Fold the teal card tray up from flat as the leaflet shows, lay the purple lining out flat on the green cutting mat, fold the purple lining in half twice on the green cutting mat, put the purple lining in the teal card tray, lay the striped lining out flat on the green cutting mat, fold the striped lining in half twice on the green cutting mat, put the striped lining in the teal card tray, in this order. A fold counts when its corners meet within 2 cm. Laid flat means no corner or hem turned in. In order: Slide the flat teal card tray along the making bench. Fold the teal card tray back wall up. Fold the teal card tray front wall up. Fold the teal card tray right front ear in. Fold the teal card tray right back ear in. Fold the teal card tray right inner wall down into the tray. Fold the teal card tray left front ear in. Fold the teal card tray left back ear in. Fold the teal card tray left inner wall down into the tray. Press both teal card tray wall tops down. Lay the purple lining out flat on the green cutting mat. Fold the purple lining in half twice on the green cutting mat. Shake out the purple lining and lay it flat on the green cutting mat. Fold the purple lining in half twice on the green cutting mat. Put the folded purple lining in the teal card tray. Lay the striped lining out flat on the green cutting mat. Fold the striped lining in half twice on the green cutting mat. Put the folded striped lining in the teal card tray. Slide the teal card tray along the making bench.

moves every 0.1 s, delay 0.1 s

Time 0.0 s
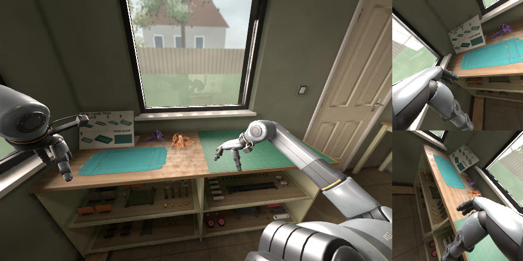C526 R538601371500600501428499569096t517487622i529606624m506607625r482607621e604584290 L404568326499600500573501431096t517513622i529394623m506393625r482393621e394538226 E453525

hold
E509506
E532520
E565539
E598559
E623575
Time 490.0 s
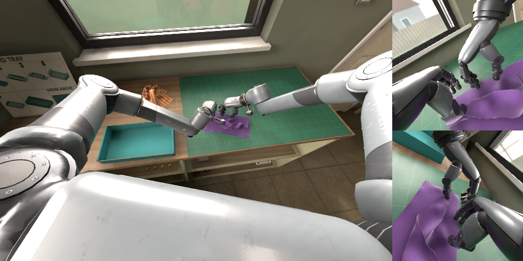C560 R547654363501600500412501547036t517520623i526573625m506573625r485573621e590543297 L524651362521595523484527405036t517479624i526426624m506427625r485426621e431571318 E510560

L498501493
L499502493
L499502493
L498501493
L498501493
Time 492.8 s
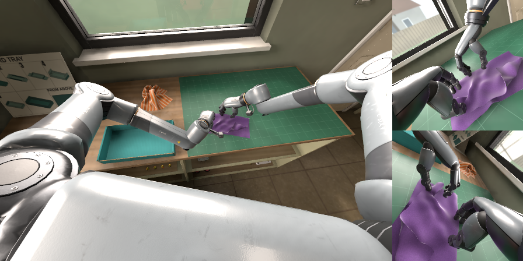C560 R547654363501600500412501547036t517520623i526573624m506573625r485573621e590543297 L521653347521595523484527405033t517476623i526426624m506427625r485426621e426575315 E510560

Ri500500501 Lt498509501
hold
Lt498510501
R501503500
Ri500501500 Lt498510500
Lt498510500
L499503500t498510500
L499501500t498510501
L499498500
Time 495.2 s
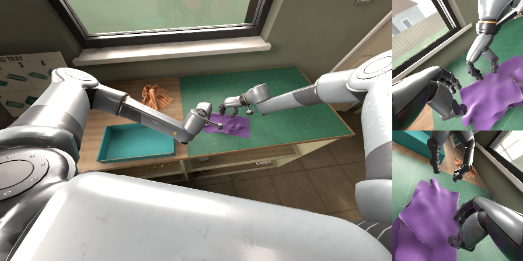C560 R547654363501600500412501547037t517520623i526574625m506573625r485573621e590542297 L515640349513597521484523404036t517479623i526426624m506427625r485426621e421565316 E510560

hold
hold
R501499499499499500500
R501496499499499501500
R500492500e505497497
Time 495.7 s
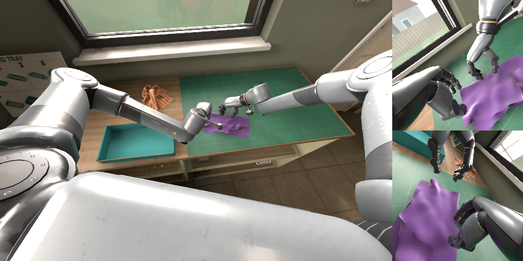C560 R547654363501600499412501547037t517520623i526574625m506573625r485573621e590542297 L515640349513597521484523404036t517479623i526426624m506427625r485426621e421565316 E510560

R500490500i500499500
R500493500
R500497500
hold
hold
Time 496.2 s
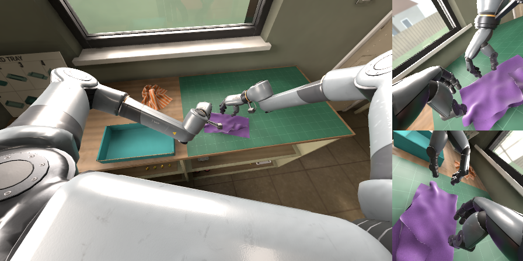C560 R547650363501600499411501547037t517520623i526574625m506573625r485573621e591540296 L515640349513597521484523404036t517479623i526426624m506427625r485426621e421565316 E510560

R501498498t500497500i500503500m500503500r500504500 L500500501499502500500
R501495496500501499500t500492500i501508500m500509500r499509500 L499500502498503501500
R501494495500501498500t500486500i501513500m500514500r499513500 L498499504498505502500
R501494494499501498500t500487500i501512500m500512500r499512500 L498499504498507502500
R501495492498501498500t500492500 L497499505497509502500
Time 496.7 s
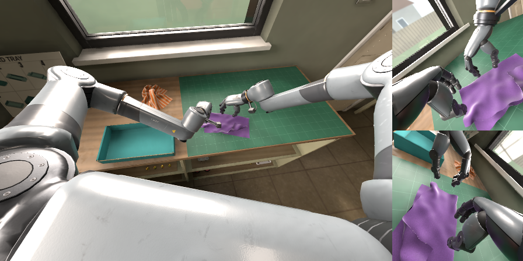C560 R547649361502600499412502547051t517513623i527581625m506581625r484581621e592538296 L515640350512597519479521404036t517479623i526426624m506427625r485426621e420563316 E510560

R502496490498501498500m500503500 L497499506497510502500
R503497489497502498500 L498499506497510503500e497485501
R503497489496502498500 L498500506496510503500
R503498488497502498500 L498500507496510503500
R502499487497501498500 L499501507497510503500
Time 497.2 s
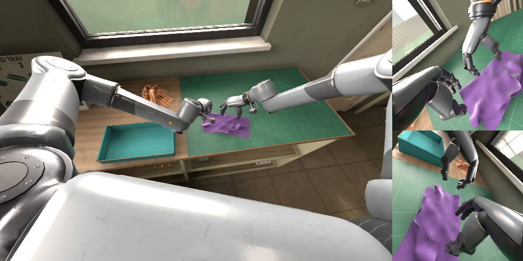C560 R549647356506600494414508550067t517505623i527588625m506588625r484589621e591532295 L513640353510599511461514409036t517479623i526426624m506427625r485426621e417557316 E510560

R503499488496502498500 L501501507497510503500
R502499487496502498500 L502502508497510503500
R502499487497502498500e503495496 L504503508498511503500
R503499487497501498500e506497495 L505504508499511503500
R503499487497501498500e505497496 L507505507498510503500
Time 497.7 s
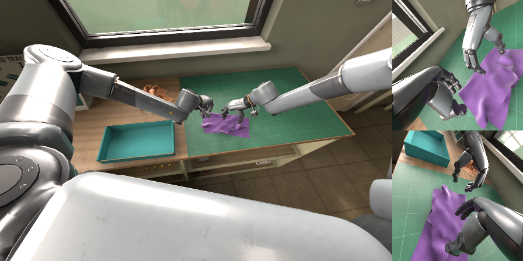C560 R550646349509599488416514552067t517505623i527588625m506589625r484589621e592528294 L514640357506600504444506418036t517479623i526426624m506427625r485426621e420552318 E510560

R503499488497502498500e505497497 L507505508498510503500
R502500488496502498500e504498497 L507506508498511503500
R503500488496502498500 L507505508499511503500
R503501489496502498500e502499498 L507507507499510503500
R502501491497501498500 L507508506498510503500
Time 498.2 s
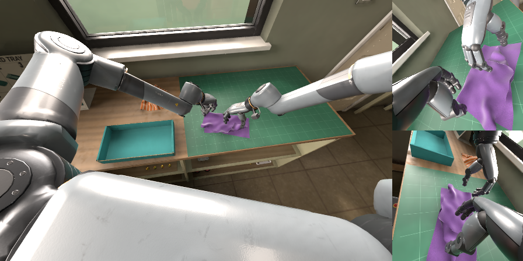C560 R552646341513597481418521554067t517505623i527588625m506589625r484589621e594526291 L518644361499600500427500432036t517479623i526426624m506427625r485426621e430546321 E510560

R501503493498501499500 L507510504499508503500
R500503495 L507510503499506502500
R500505496 L505511501499504501500
R500505498 L505510500500502500500
L503508499500501500500
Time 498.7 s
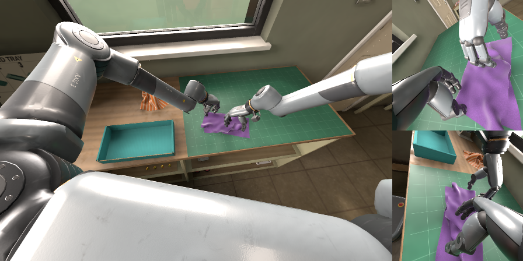C560 R552647338514597479419523554067t517505623i527588625m506589625r484589621e595526291 L521649363496600498419495441036t517479623i526426624m506427625r485426621e438545323 E510560

R500501500
hold
hold
hold
hold
L499502500
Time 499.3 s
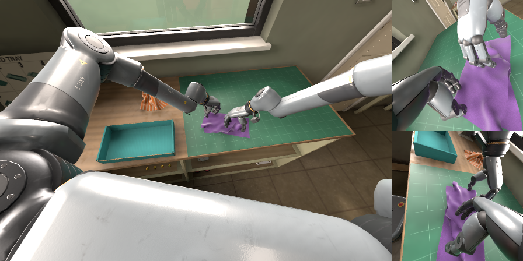C560 R552648338514597479419523554067t517505623i527588625m506589625r484589621e595527291 L522651363496600498419495442036t517479623i526426624m506427625r485426621e438547323 E510560

hold
L500502499
hold
L500502500
L500502500
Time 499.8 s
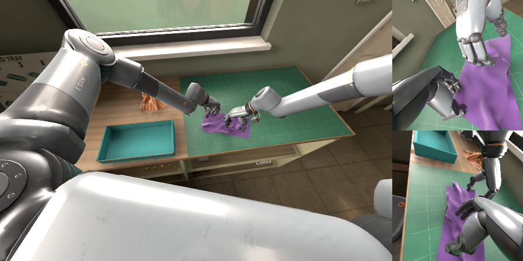C560 R552648338514597479419523554067t517505623i527588625m506589625r484589621e595527291 L522652363496600498419495442036t517479623i526426624m506427625r485426621e438548323 E510560

hold
hold
L500500500
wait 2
L500501500
hold
R499502500
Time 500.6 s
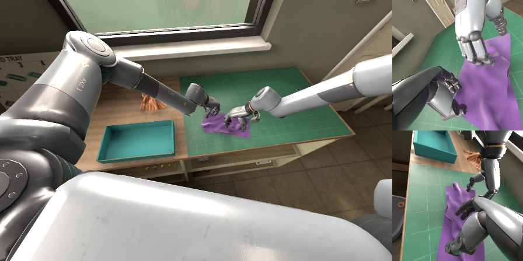C560 R552648338514597479419523554067t517505623i527588625m506589625r484589621e595527291 L522653363496600498419495442036t517479623i526426624m506427625r485426621e438549323 E510560

R499503500 L500501500
R500504500
R501504500 L500501500
R501505499
R502504498 L500502500
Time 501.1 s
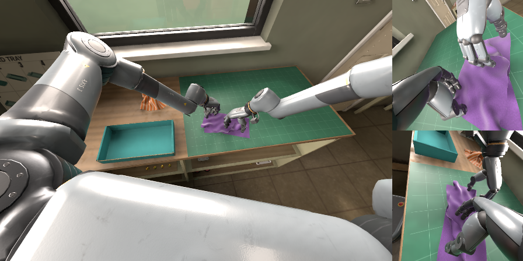C560 R552650338514597479419523554067t517505623i527588625m506589625r484589621e595529292 L522653363496600498419495442036t517479623i526427624m506427625r485426621e438549323 E510560

R503503498
R504501497 Li500500501
R505500497
R505500497 L499502499
R505501497
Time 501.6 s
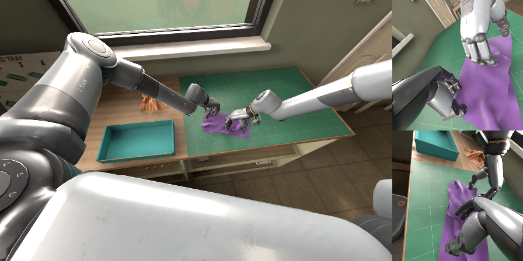C560 R554651337514597479419523554067t517505623i527588625m506589625r484589621e596529291 L522653363496600498419496442036t517479624i526428625m506427624r485426621e438549324 E510560

R505501497 Li500499500
R505500497
R505500496
R505500496
R505500497 Li500499500
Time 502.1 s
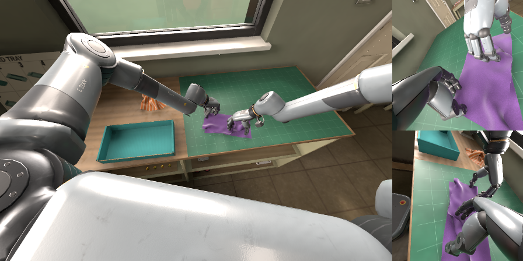C560 R557651335513597479419523554067t517505623i527588625m506589625r484589621e599529289 L522653363496600498419496442036t517479624i526427625m506427624r485426621e438550323 E510560

R505500497
R505500497
R505499497
R505499497e506500496
R504498496
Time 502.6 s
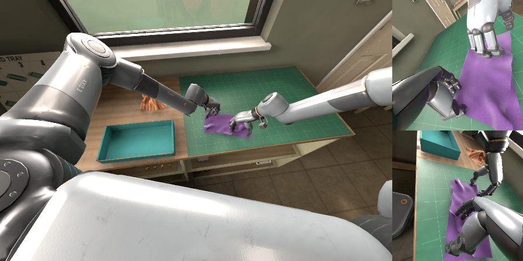C560 R560651333514597479419523554067t517505623i527588625m506589625r484589621e601529287 L522653363496600498419496442036t517479624i526427625m506427624r485426621e438550323 E510560

R504499496
R504499497
R504498497
R504498497e505500495
R504498497
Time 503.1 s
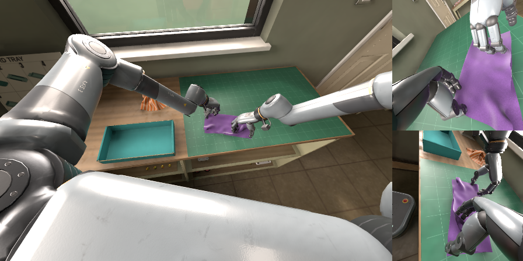C560 R562650331514597479419523554067t517505623i527588625m506589625r484589621e604529285 L522654363496600498419496442036t517479624i526427625m506427624r485426621e438550323 E510560

R504499497
R503499498
R503500498
R502499499
Li500499500
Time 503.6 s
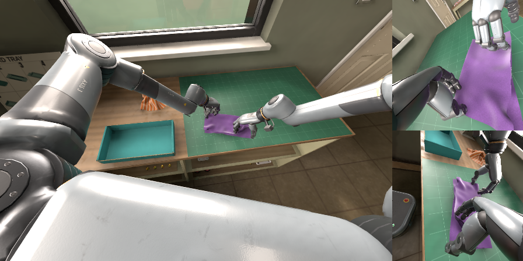C560 R564650330514597479419523554067t517505623i527588625m506589625r484589621e605528284 L522653363496600498419496442036t517479624i526427625m506427624r485426621e438550323 E510560

R500500500
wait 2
R501500499
R502500498 Li500499501
R503500498
R504500497
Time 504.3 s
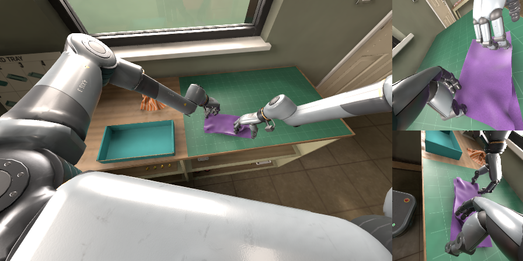C560 R564649329514597479419523554067t517505623i527589625m506589625r484589621e605528283 L522653363496600498419496442036t517479624i526427625m506427624r485426621e438550323 E510560

R504500496e505502495
R504500496
R504500496
R505500497
R505500497
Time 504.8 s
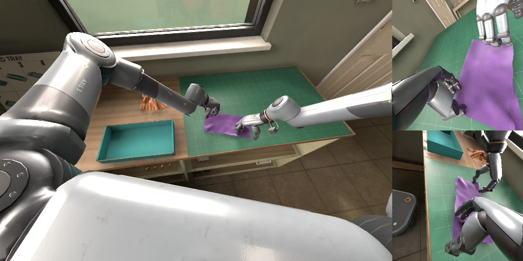C560 R566649327514597479419523554067t517505623i527589625m506589625r484589621e607528281 L522653363496600498419496442036t517479624i526427625m506427624r485426621e438549323 E510560

R504500497 Li500498500
R504500497
R505501496
R505501496
R504501496
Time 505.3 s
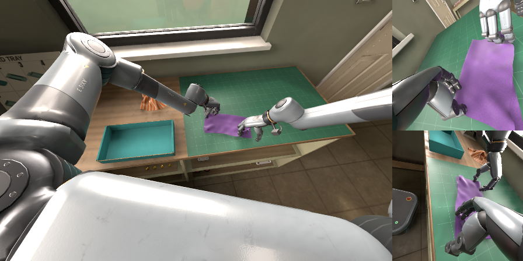C560 R569649325514597479419523554067t517505623i527589625m506589625r484589621e609528279 L522653363496600498419496442036t517479624i526427625m506427625r485426621e438549323 E510560

R504500496 Li500499500
R504500496
R504500497
R505501497
R505501496
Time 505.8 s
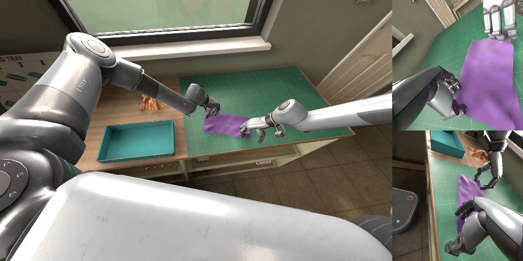C560 R572649323514597479419523554067t517505623i527589625m506589625r484589621e612528276 L522653363496600498419496442036t517479624i526427625m506427624r485426621e438549323 E510560

R504500496
R504500497
R505501497
R505501497
R504500496
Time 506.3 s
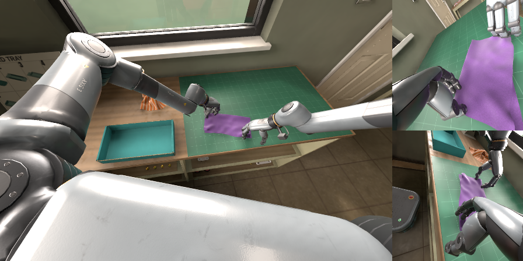C560 R574650321514597479419523554067t517505623i527589625m506589625r484589621e613528275 L522653363496600498419496442036t517479624i526427625m506427624r485426621e438549323 E510560

R504500496
R504500497
R505500497
R505500497
R504500496
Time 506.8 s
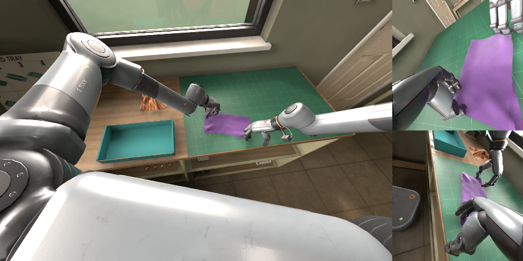C560 R576649319514597479419523554067t517505623i527589625m506589625r484589621e615528272 L522653363496600498419496442036t517479624i526427625m506427624r485426621e438549323 E510560

R504499496
R505499497
R505499497
R504499497
R504498497
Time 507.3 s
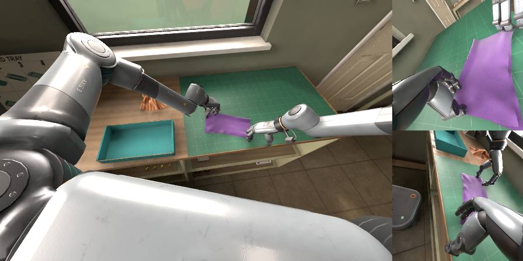C560 R578649317514597479419523554067t517505623i527589625m506589625r484590621e616528269 L522653363496600498419496442036t517479624i526427625m506427624r485426621e438549323 E510560

R505497497 L499502500
R504497497r500498500
R503497498
R503496499
R502495499r500496499
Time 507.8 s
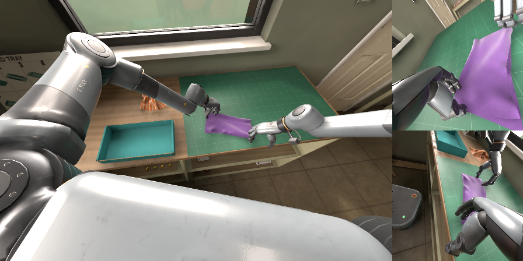C560 R581647316514597479419523554067t517505623i527589625m506589625r483591621e618527266 L522653363496600498418496442036t517479624i526426625m506427624r485426621e438549323 E510560

R502495499
R502494500
R502494500r500496500
R502495500r500495501
R501495499
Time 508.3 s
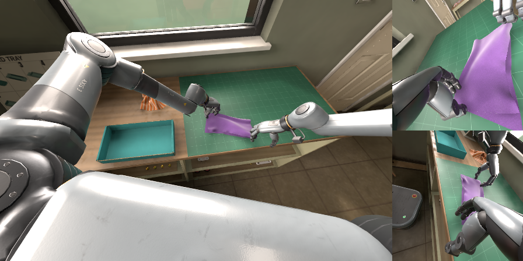C560 R581644315514597479419523554067t517505623i527589625m506589625r483591620e619526264 L522653363496600498418496442037t517479624i526426625m506427624r485426621e438549323 E510560

R501495500r501494501e503500495 Li500501500
R501495500
R502497500r501494500
hold
Rr501494500
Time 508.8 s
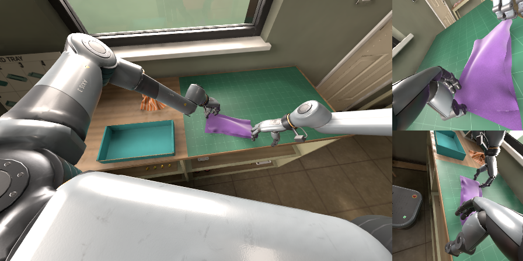C560 R582642315513597479419523554067t517505623i527589625m506589625r484590621e620526262 L522653363496600498418496442036t517479624i526426625m506427624r485426621e438550323 E510560

hold
Rr501493500
Rt500495500i500505500m500505500r500499500e502503498
R499501500500500501500t500489500i501509500m500511500r499506500
R499501501501500502500t500486499i501512500m500515499r499510500
R498502501502500502500t500487498i501510499m500513499r499514500e504507494
R497502501502500502500m500508500r499512500 Li500501501
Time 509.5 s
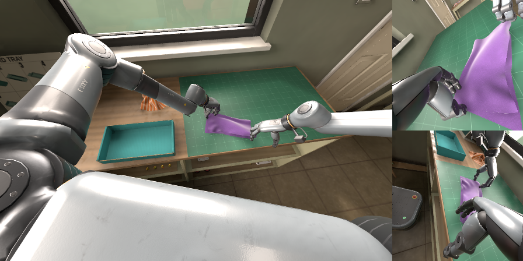C560 R581643316512597479419522554087t517495623i528598625m506599625r483597621e621528261 L522653363496600498418496442036t517479624i526426625m506427624r485426621e438550323 E510560

R497502501502500503500i501505499r499509499e506510492
R497501502503500503500r500502500
R497502501503500503500r500499500 Li500501500
R496502502503500504500r500498500e505510492
R497502502503500503500
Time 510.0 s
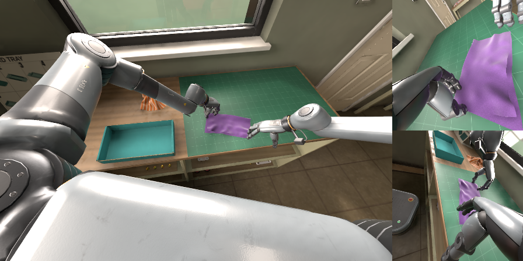C560 R579644316507598484418515555096t517487622i529606623m506607625r482608621e623532258 L522653363496600498418496442036t517479624i526427625m506427624r485426621e438550324 E510560

R498501501502500502500e504508493 Li500500499
R498501501501500502500
R499501500
hold
hold
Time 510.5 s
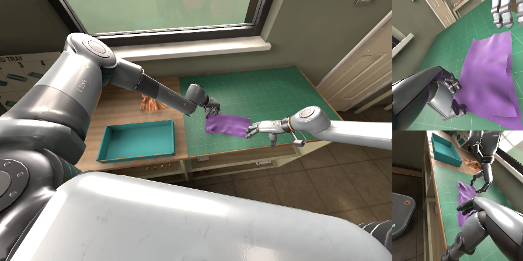C560 R578644317503599487417510555096t517487622i529606623m506607625r482607621e625536255 L522653363496600498419496442036t517479624i526427624m506427624r485426621e438550323 E510560

hold
hold
hold
hold
Li500500501
hold
L499503500
L499503500i500499500
hold
L499502500
hold
hold
hold
hold
Li500498500
hold
hold
hold
L499502500
hold
hold
hold
hold
hold
hold
hold
Li500499501
hold
hold
hold
hold
Li500498500
hold
hold
hold
hold
hold
hold
hold
Li500498500
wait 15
Li500499501
hold
hold
hold
hold
Li500498500
